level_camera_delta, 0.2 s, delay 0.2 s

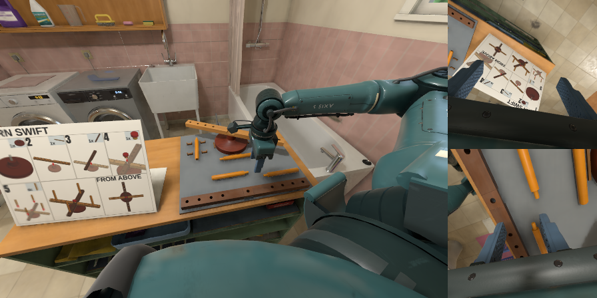R 107 378 335, -1 100 1, -6 -1 100, 50. L -351 4 93, 0 100 0, -87 0 -49, 110. Base. Head -29 43. Camera 495, 0 69 73, 100 0 0

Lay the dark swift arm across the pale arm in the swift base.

R510553448499487500500 L500500500 B500500500
